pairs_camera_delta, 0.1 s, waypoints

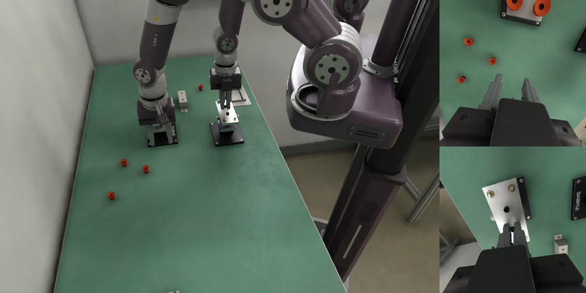R 18 -140 1061, 1 73 68, -99 8 -7, 9. L -167 -22 915, 0 73 68, 98 -13 14, 40. Base. Camera 1554, -1 -73 -68

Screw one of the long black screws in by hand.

R: position x=+0 y=+0 z=-1 rotation rx=+0.2 ry=+27.3 rz=+25.4 grip=-3 | L: position x=+0 y=+0 z=+0 rotation rx=-0.4 ry=+0.0 rz=-0.2 | base forward=+0 left=+0 turn_left=+0.0
